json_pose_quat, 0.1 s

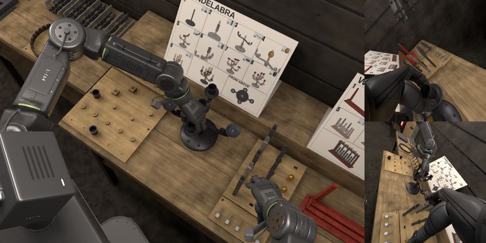R 471 -225 325, 0 0 -100, 44 90 0, 81, tips 13 -10 103, 18 89 104, 3 89 105, -11 90 102, -24 88 86. L 514 90 201, -1 3 -100, -29 96 3, 31, tips 15 -17 105, 20 -62 106, 5 -61 105, -8 -35 48, -18 -34 43. Base. Camera 188 -290 1190, 28 37 -89, 80 -59 1
{"right": {"position": [0.471, -0.225, 0.325], "rotation": [0.001, -0.226, -0.974, 0.000], "gripper": 0.081, "thumb": [0.013, -0.010, 0.103], "index": [0.018, 0.089, 0.104], "middle": [0.003, 0.089, 0.105], "ring": [-0.011, 0.090, 0.102], "little": [-0.024, 0.088, 0.086]}, "left": {"position": [0.514, 0.090, 0.201], "rotation": [0.001, 0.145, -0.989, -0.015], "gripper": 0.031, "thumb": [0.015, -0.017, 0.105], "index": [0.020, -0.062, 0.106], "middle": [0.005, -0.061, 0.105], "ring": [-0.008, -0.035, 0.048], "little": [-0.018, -0.034, 0.043]}, "base": [0.000, 0.000, 0.000]}

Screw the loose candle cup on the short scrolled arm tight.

{"right": {"position": [0.471, -0.225, 0.324]}, "left": {"position": [0.513, 0.088, 0.203], "rotation": [0.001, 0.364, -0.931, -0.006], "gripper": 0.038, "thumb": [0.013, -0.014, 0.105], "index": [0.020, -0.065, 0.105], "middle": [0.005, -0.064, 0.105], "ring": [-0.008, -0.035, 0.051], "little": [-0.017, -0.033, 0.048]}}
